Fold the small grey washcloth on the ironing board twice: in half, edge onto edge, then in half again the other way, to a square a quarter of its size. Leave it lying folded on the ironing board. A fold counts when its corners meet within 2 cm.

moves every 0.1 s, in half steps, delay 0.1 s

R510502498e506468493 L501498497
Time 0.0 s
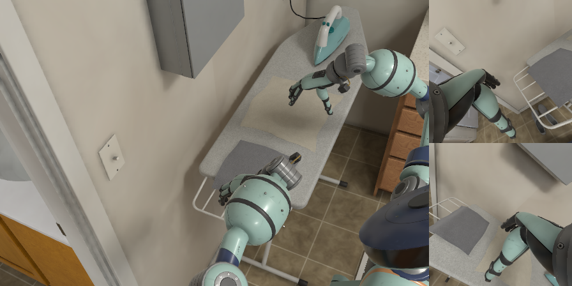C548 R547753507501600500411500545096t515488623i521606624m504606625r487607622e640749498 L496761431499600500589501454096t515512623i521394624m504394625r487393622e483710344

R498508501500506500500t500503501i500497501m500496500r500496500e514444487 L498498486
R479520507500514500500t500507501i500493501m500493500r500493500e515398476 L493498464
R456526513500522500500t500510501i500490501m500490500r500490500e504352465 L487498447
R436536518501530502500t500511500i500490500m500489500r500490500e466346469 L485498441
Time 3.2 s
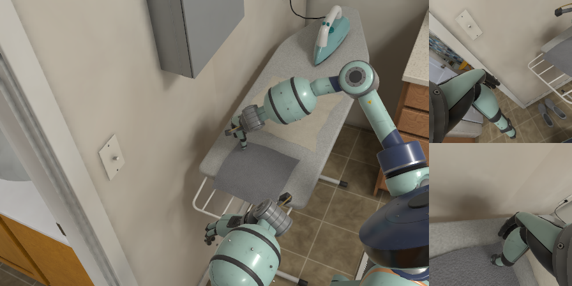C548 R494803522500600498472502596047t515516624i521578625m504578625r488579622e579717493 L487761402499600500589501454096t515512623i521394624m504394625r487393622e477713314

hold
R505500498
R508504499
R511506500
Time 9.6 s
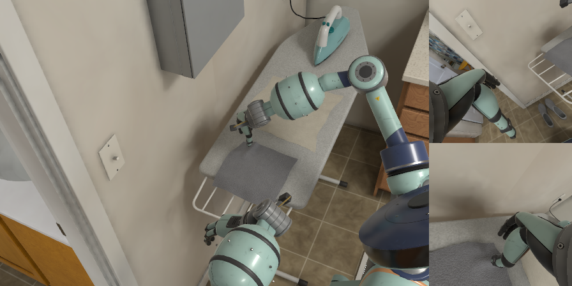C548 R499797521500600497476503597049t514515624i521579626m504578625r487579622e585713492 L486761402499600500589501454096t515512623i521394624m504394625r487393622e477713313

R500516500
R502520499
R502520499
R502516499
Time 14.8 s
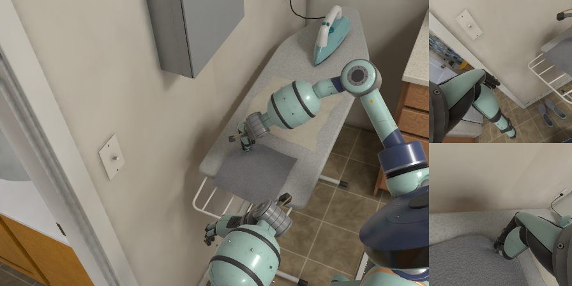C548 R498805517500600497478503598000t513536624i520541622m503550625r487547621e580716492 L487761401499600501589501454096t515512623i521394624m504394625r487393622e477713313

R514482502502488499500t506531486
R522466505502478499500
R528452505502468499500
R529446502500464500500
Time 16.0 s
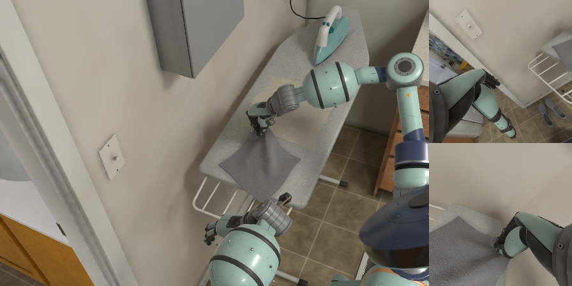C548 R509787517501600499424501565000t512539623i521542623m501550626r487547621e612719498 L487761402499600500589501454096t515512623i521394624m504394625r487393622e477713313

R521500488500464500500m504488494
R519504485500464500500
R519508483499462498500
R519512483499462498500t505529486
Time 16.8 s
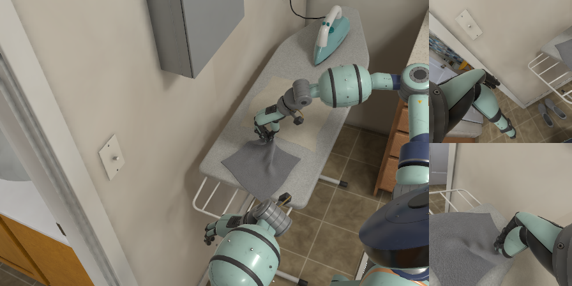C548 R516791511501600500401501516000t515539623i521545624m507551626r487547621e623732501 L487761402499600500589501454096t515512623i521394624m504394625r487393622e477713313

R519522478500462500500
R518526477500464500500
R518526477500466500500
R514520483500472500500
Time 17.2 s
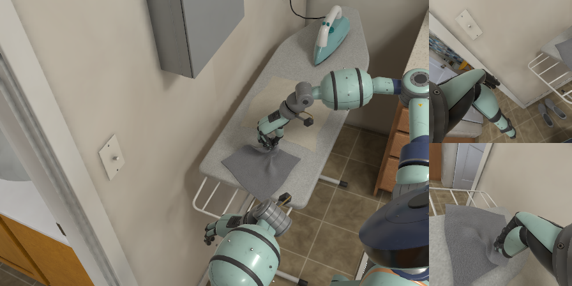C548 R518795507500600500401501489000t515539623i521545624m507551626r487547621e625737501 L487761402499600500589501454096t515512623i521394624m504394625r487393622e477713313

R511514486500478500500
R509508491500486500500
Ri497484491
hold
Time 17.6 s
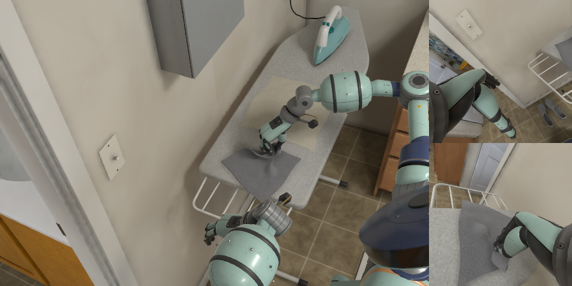C548 R520799505500600501404500472000t515539623i521545624m507550626r487547621e625739502 L486761402499600500589501454096t515512623i521394624m504394625r487393622e477713313

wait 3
R505498498
hold
hold
R498492501500510500500
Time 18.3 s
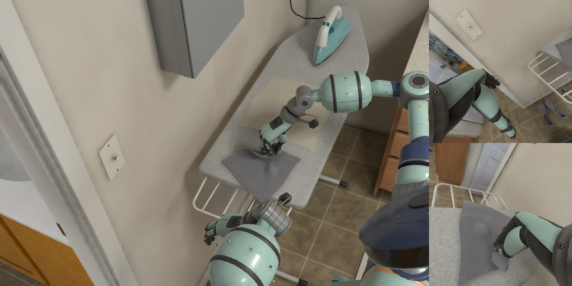C548 R520799505500600501404500472000t515539623i521545624m507551626r487547621e625740502 L487761402499600500589501454096t515512623i521394624m504394625r487393622e477713313

R488486508500520500500
R481480515500530500500
R478480519500536500500
R476480520501538502500
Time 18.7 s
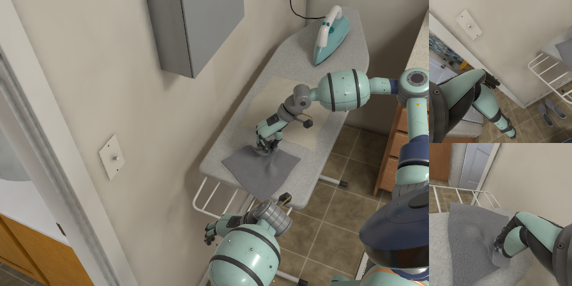C548 R516797507501600500401501488000t515539623i521545624m507551626r487547621e623736502 L487761402499600500589501454096t515512623i521394624m504394625r487393622e477713313

R475486518501538502500
R475492518500538500500
R477496517500538500500e438460495
R479498516501536502500m498487493
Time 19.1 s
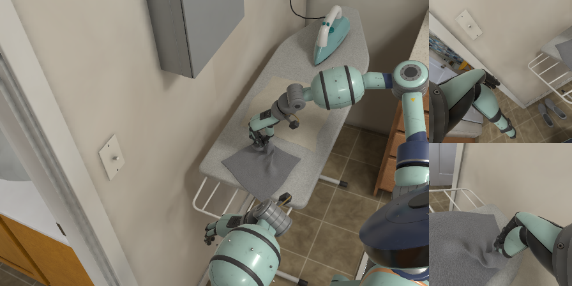C548 R510795511501600500401501516000t515539624i521545624m507551626r487547621e617728501 L487761402499600500589501454096t515512623i521394624m504394625r487393622e477713313

R481500515501532502500
R486500513501524502500
R492498506500516500500
R499498503500508500500
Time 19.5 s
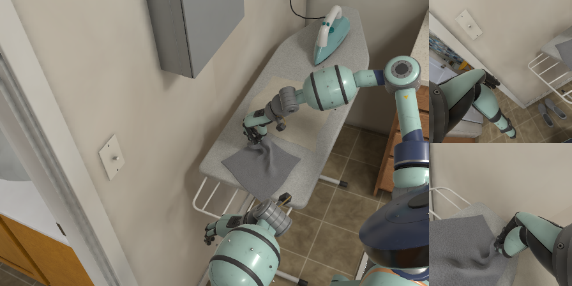C548 R506795515500600500407500536000t515539624i521545623m508551627r487547621e611722499 L486761402499600500589501454096t515512623i521394624m504394625r487393622e477713313

hold
hold
R505498498
R506498495
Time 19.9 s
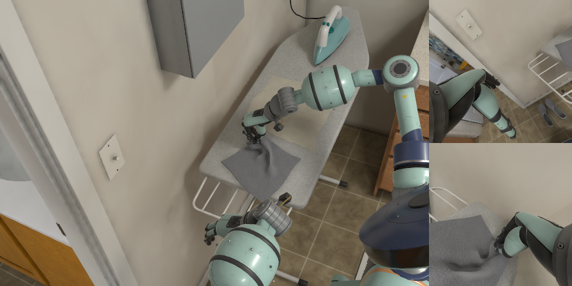C548 R505795515500600500408500538000t515539624i521544623m508551627r487547621e609721499 L487761402499600500589501454096t515512623i521394624m504394625r487393622e477713313

R513500490502490499500
R520502487502480499500
R529502481500472500500
R533502476500466500500
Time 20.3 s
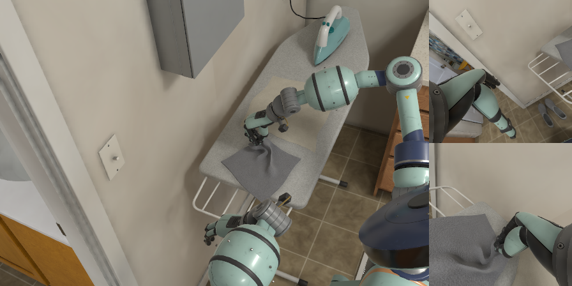C548 R508796513500600501404500529000t515539624i521545624m508551627r487547621e612723499 L486761402499600500589501454096t515512623i521394624m504394625r487393622e477713313

R533506476500464500500
R531510477500464500500
R530512478499466498500
R526512480499468498500
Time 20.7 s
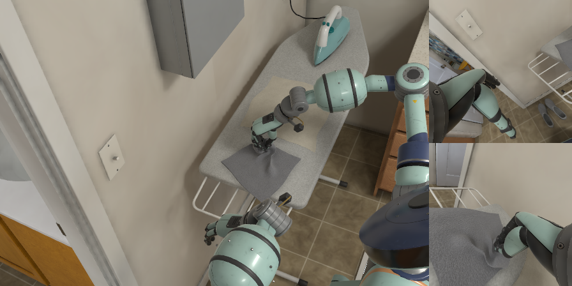C548 R513797508500600501400500503000t515539624i521545624m508551627r487547621e620731501 L487761402499600500589501454096t515512623i521394624m504394625r487393622e477713313

R522510486499476498500
R516504491500484500500
R510502493500492500500
hold
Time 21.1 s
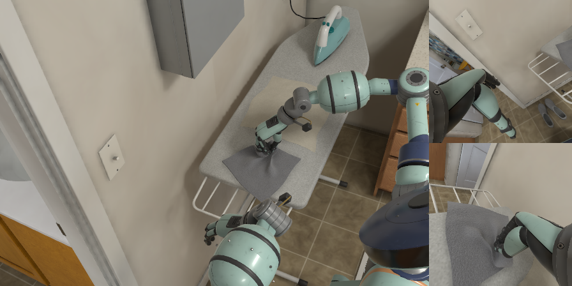C548 R516799506500600501401500487000t515539624i521545624m508551627r487547621e623736502 L487761402499600500589501454096t515512623i521394624m504394625r487393622e477713313

hold
hold
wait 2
Rt503525488i498488494m497490494r500503501
R507498497t501508496i500505500m497503498r499511501
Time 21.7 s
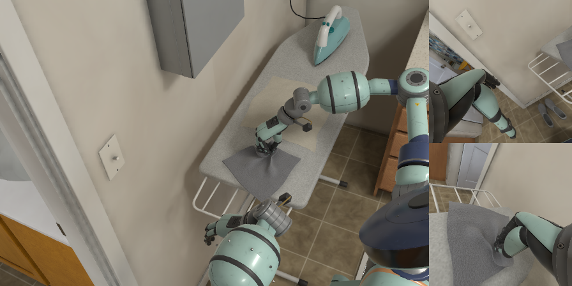C548 R516799506500600501401500487000t515539624i521545624m508551627r487547621e623736502 L487761402499600500589501454096t515512623i521394624m504394625r487393622e477713313

R509498496t500485501i501526504m497521500r499527501
R511498495t500475501i501529502m499525499r499528500
R513496494t501472502i500526501m499523499r501519499
R516494493t500485500i498521497m499515497r501509499
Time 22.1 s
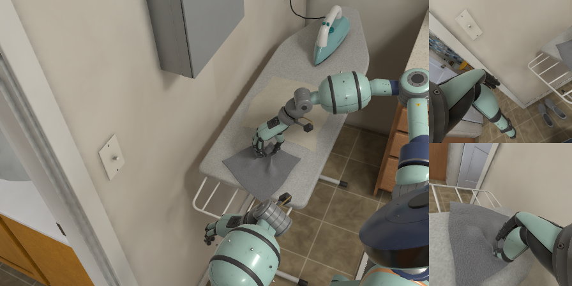C548 R517799505500600501401500487022t515529624i522564627m504569626r486569623e624737502 L487761402499600500589501454096t515512623i521394624m504394625r487393622e477713313

R527490488t500496500i498516497m500509498
R538488481t500501500
R547486477m501500500
R551484477i499502500m501496500
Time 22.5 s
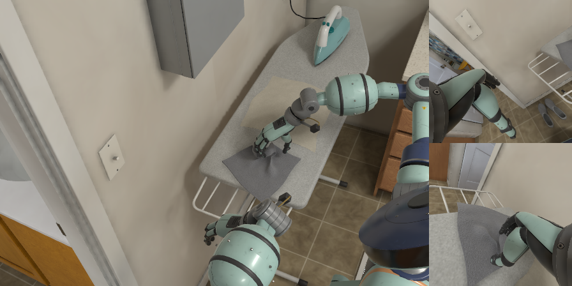C548 R523798502500600501401500487055t515515624i520585623m503586624r487578622e629741501 L486761402499600500589501454096t515512623i521394624m504394625r487393622e477713313

R550478475i499499501m501495500
R547468477i500497502m501494501
R528446483i501494502m500496501
R506428493499500498500i501494501m500497501
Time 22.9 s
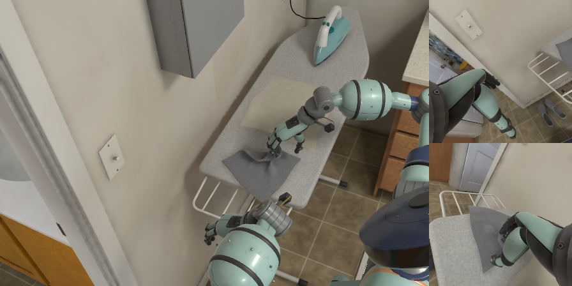C548 R531793499499600501401500487052t515515624i520585624m504581624r487578622e638754499 L487761402499600500589501454096t515512623i521394624m504394625r487393622e477713313

R471438500499506498500i501495501
R443466504499514498500
R420492507499520498500e403372504
R406506511499522498500i500499500
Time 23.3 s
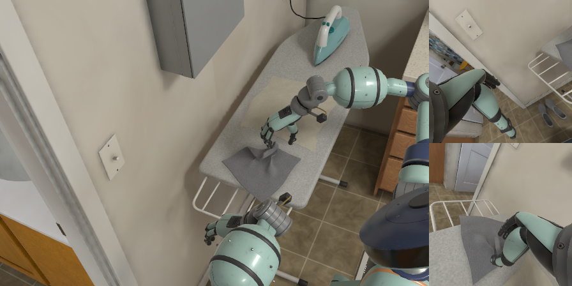C548 R523782499501600501400501494048t515515624i521578626m504578625r487578622e632740500 L487761402499600500589501454096t515512623i521394624m504394625r487393622e477713313

R397514511500522500500
R395516510501522502500
R398516506499524503500
R404514506498524501500
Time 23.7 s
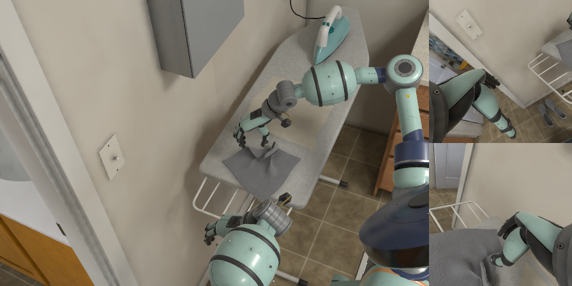C548 R501785502503600500401503510047t515516624i521578626m504578625r487578622e611721499 L486761402499600500589501454096t515512623i521394624m504394625r487393622e477713313

R422516506500522500500
R443522504501516502500
R462530504
R475540502501504502500
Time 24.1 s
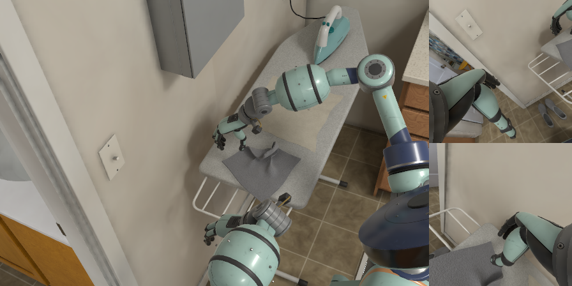C548 R487788503504600499403504523047t515516624i521578626m504578625r487578622e591715495 L486761402499600500589501454096t515512623i521394624m504394625r487393622e477713313

R487546501
R497550499
R502544499
R505538496
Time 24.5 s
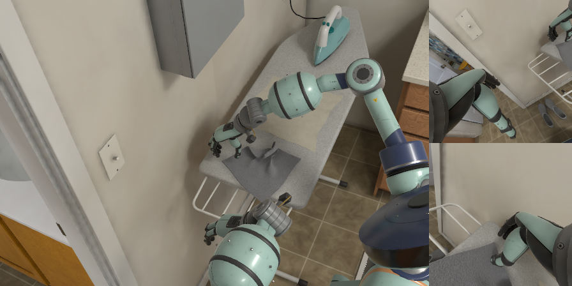C548 R483799504503600499403503525047t515516624i521578626m504578625r487578622e584717494 L486761402499600500589501454096t515512623i521394624m504394625r487393622e477713313

R505520496
hold
R504498498
hold
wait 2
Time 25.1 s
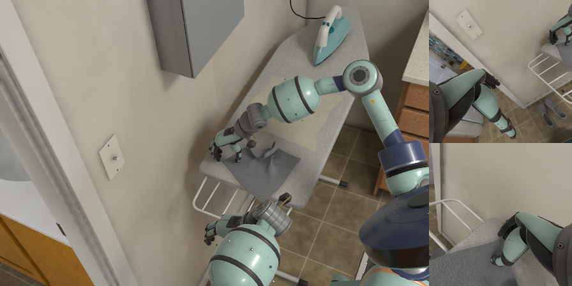C548 R483803504503600499403503525047t515516624i521578626m504578625r487578622e583719495 L487761402499600500589501454096t515512623i521394624m504394625r487393622e477713313

R504500498
R505502496
R505506496
R505506496
R505506498
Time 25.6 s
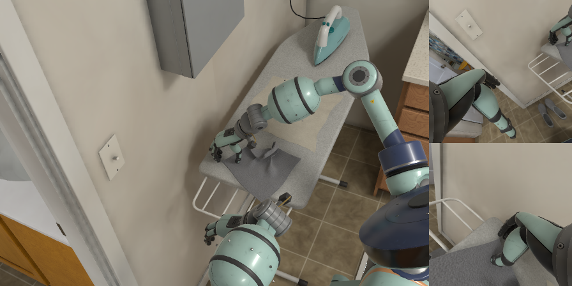C548 R483804504503600499403503525047t515516624i521578626m504578625r487578622e582719495 L487761402499600500589501454096t515512623i521394624m504394625r487393622e477713313

R505506498
R505508498
hold
hold
hold
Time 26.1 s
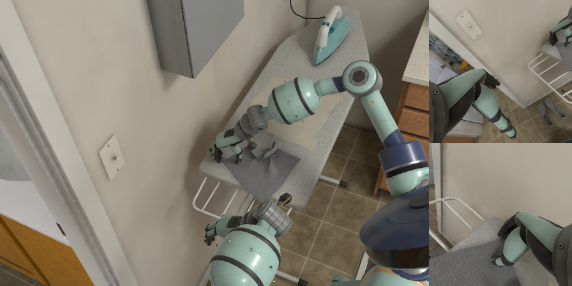C548 R483805504503600499403503525047t515516624i521578626m504578625r487578622e582719495 L487761402499600501589501454096t515512623i521394624m504394625r487393622e477713313

Rt500503500i500496500m500497500r500496500
Rt500505500i500494500m500495500r500495500
R508506499r500495500
R510506498i500493500m500495500r500495500
Rt500505500i500493500m500495500r500495500
